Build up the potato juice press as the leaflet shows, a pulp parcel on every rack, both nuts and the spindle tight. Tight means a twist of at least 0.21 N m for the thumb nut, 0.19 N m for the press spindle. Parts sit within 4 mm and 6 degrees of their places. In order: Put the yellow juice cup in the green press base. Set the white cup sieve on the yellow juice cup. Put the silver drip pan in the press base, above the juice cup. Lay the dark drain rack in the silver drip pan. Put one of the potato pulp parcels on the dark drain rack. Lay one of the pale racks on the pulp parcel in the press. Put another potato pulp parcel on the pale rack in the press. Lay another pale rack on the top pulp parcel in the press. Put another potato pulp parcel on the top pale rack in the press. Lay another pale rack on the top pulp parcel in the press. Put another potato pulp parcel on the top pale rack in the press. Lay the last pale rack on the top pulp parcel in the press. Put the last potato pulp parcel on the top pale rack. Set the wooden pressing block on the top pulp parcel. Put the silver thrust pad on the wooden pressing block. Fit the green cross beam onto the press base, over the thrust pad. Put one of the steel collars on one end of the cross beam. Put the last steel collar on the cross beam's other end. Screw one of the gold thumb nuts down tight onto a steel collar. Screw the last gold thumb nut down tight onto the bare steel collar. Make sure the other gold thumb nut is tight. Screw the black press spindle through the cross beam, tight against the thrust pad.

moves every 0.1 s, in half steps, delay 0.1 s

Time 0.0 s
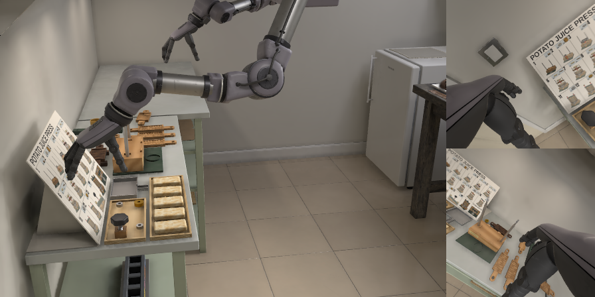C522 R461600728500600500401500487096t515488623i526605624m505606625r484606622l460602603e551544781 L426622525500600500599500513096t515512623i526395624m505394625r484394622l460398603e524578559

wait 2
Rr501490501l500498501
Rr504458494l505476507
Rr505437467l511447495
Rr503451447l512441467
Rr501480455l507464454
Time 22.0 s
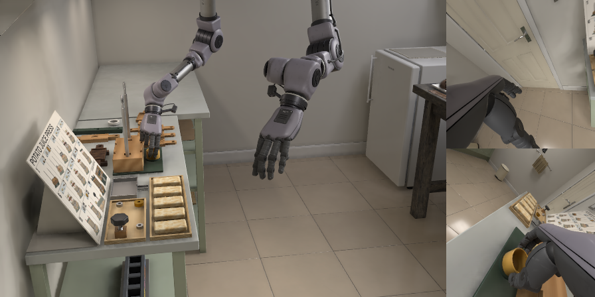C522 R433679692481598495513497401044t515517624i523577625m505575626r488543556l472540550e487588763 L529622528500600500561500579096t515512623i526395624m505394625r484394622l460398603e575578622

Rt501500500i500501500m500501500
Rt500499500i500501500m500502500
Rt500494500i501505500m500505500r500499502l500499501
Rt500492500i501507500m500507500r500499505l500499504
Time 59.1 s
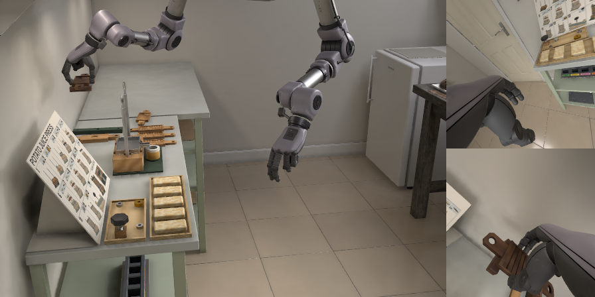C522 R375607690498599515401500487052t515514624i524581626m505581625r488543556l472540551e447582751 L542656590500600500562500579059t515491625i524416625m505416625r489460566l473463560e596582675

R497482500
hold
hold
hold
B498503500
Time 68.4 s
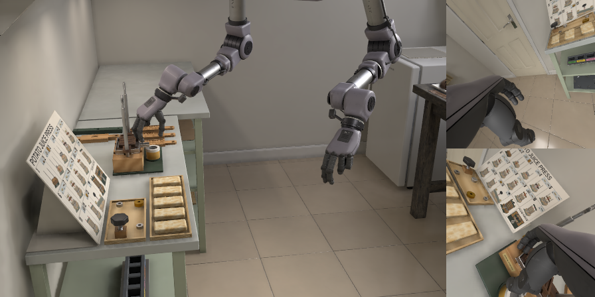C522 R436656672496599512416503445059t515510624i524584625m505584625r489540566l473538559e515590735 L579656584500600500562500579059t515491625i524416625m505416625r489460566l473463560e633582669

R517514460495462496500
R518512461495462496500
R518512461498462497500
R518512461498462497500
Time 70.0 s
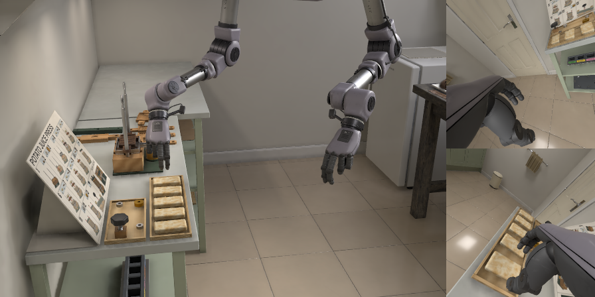C522 R451667639500600500511500401059t515510624i524584625m505584625r489540566l473538559e502592715 L579656584500600500562500579059t515491625i524416625m505416625r489460566l473463560e633582669

R502502493
hold
hold
hold
R500528500500498500500t500502500i500499500m500499500
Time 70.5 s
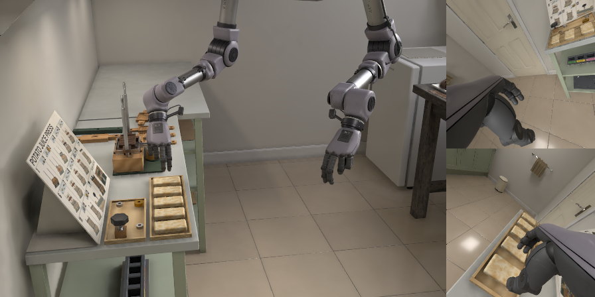C522 R451668638500600500515500401059t515510624i524584625m505584625r489540566l473538559e500591712 L579656584500600500562500579059t515491625i524416625m505416625r489460566l473463560e633582669

R499552498t500507500i500497500m500497500r500500499l500500499
R499560498t500501500i500499500m500499500r500501500l500500501
R499552498m500499500r500500501l500500501
R500540500r500500501
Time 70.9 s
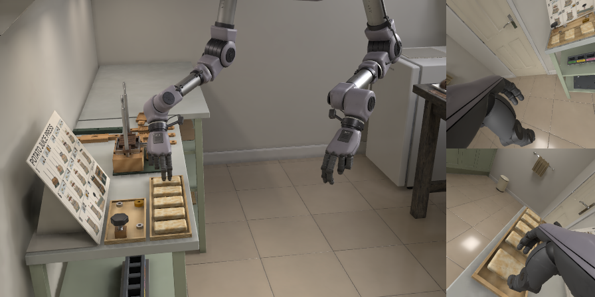C522 R451678638500600500516500401054t515514624i524582625m505582625r489540566l473538560e498591709 L579656584500600500562500579059t515491625i524416625m505416625r489460566l473463560e633582669

R500528500t500501500i500498500m500498500
R500518503t500506500i499494500m500495500
R500510503t500501500i499491500m500492500
Rt500499500m500490500
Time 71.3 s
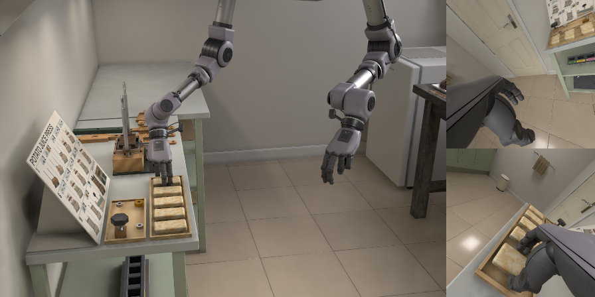C522 R451683638500600499516499401049t515515624i523578625m505579625r489540567l473538560e495590705 L579656584500600500562500579059t515491625i524416625m505416625r489460566l473463560e633582669

Ri500501500m500495500
Rt500506500i500499500m500500499r500500499l500500499
Rt501516498i500495499m500498499r500500497l500500497
Rt501522496i499490498m500492497
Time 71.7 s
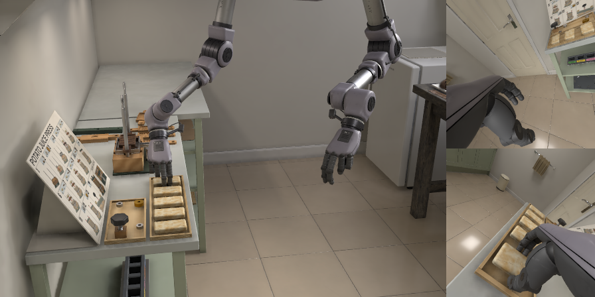C522 R451683638500600500516500401046t515515624i523575625m505575625r489540566l473538559e495590705 L579656584500600500562500579059t515491625i524416625m505416625r489460566l473463560e633582669

R500500500t501521496i499489498m500489497r500500497l500500497
R500482500t501521496i499487498m500487497r500500497l500500498
R498450501t502521496r500500497l500500498
R494430512502508499500i499488498m500488497r500500497l500500498
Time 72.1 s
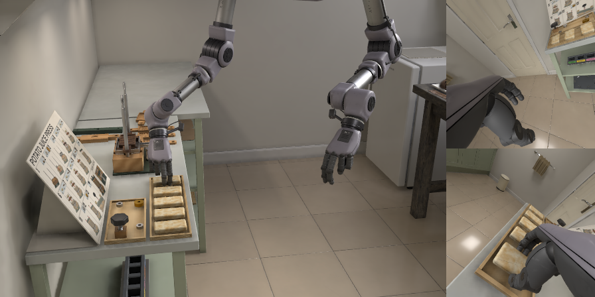C522 R451681638500600500516500401043t515516624i523574625m505574625r489540562l473538556e496590706 L579656584500600500562500579059t515491625i524416625m505416625r489460566l473463560e633582669

R487428530502520499500m500489497r500500497l500500498
R481442544500528500500
R478462554500534500500r500501497l500501498
R476478555500538500500
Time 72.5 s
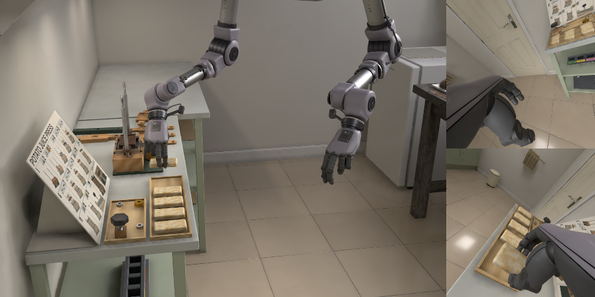C522 R448667645500600500501500400043t515516624i523574625m505574625r489540558l473538554e501591718 L580656584500600500562500579059t515491625i524416625m505416625r489460566l473463560e633582669

R476484555500538500500
R475484556500538500500r500501499l500501499
R475484556500538500500
R476484558500538500500
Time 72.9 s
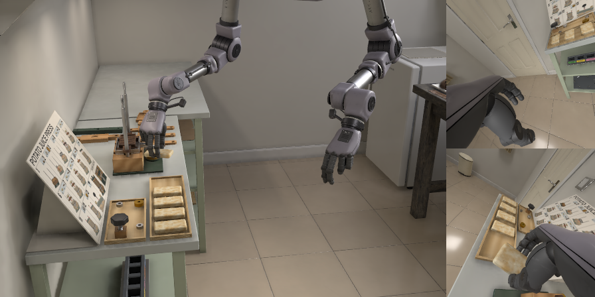C522 R443663656500600500474500404043t515516624i523574625m505574625r488542556l472539552e503590730 L580656584500600500562500579059t515491625i524416625m505416625r489460566l473463560e633582669

R478484557500538500500
R476484555500538500500
R475486556501538502500
R475486556501538502500
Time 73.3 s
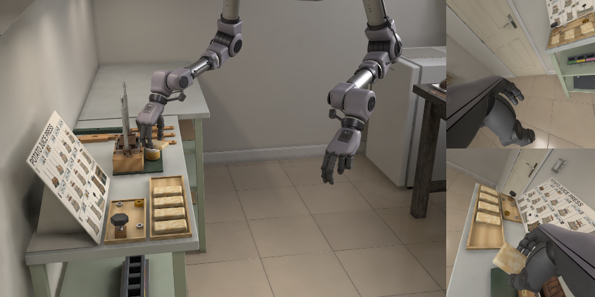C522 R438660668501600500448500414043t515516624i523574625m505574625r488542556l472539552e505588741 L580656584500600500562500579059t515491625i524416625m505416625r489460566l473463560e633582669

R476486555500538500500
R474486552500538500500
R469486546501538502500
R467488540501538502500
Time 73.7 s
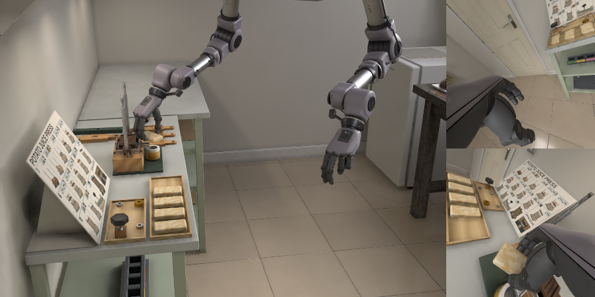C522 R433657680501600500427501432043t515516624i523574625m505574625r488542556l472539552e505584750 L580656584500600500562500579059t515491625i524416625m505416625r489460566l473463560e633582669

R465492534501538502500
R462496529500538500500
R455496524500538500500
R450498517501538502500
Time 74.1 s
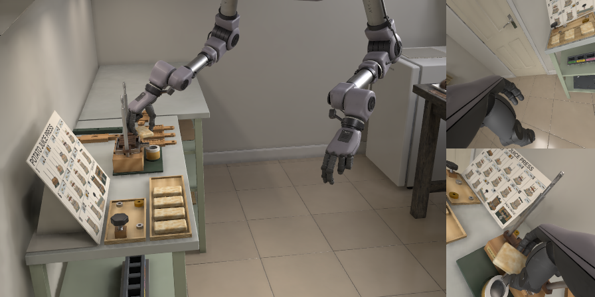C522 R425656686501600500411501454043t515516624i523574625m505574625r488542556l472539552e503583752 L580656584500600500562500579059t515491625i524416625m505416625r489460566l473463560e633582669

R447498510501538502500
R451502504500534500500
R454504499500530500500
R466504498501522502500
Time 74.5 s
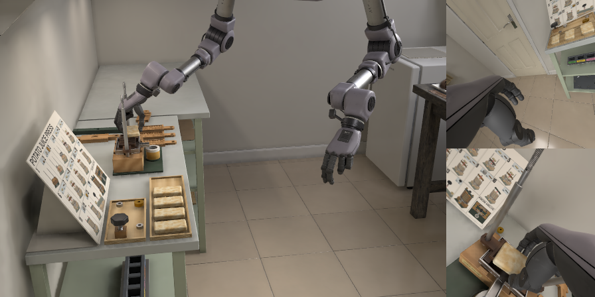C522 R414656689501600500402501479043t515516624i523574625m505574625r488542556l472539552e497584748 L579656584500600500562500579059t515491625i524416625m505416625r489460566l473463560e633582669

R485500496501512502500
hold
hold
hold
R500500500
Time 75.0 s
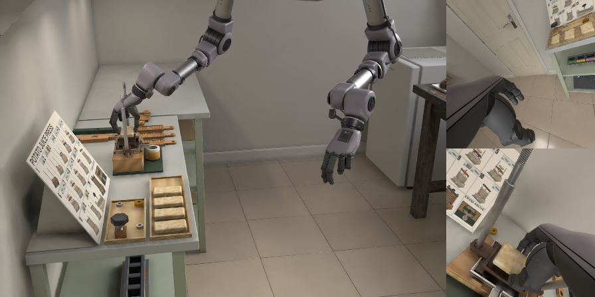C522 R411656688500600500401500486043t515516624i523574625m505574625r488542556l472539552e495585743 L579656584500600500562500579059t515491625i524416625m505416625r489460566l473463560e633582669

Rt503522496r500501500l500501499
R500502500
hold
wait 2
R499516498502498499500
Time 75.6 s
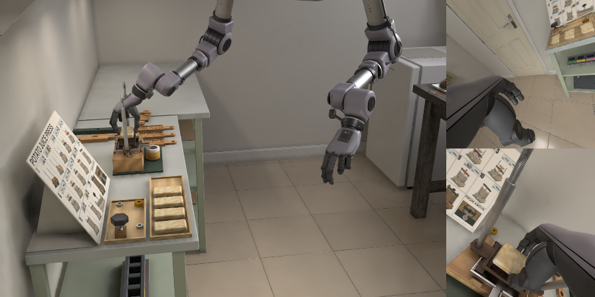C522 R411656688500600500401500486043t516516624i523574625m505574625r488543556l472540551e495586743 L580656584500600500562500579059t515491625i524416625m505416625r489460566l473463560e633582669

R499530498
R499530498503500500500
R500520500
hold
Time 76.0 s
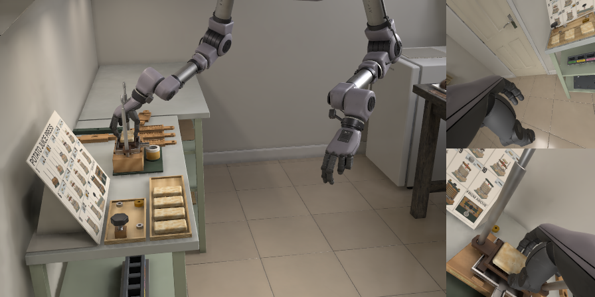C522 R411661688500600501401501486043t516516624i523574625m505574625r488543556l472540551e495587740 L580656584500600500562500579059t515491625i524416625m505416625r489460566l473463560e633582669

hold
R500502500
hold
Rt501517497i499491498m500492498
R501502502t500506500i500497500m500498500
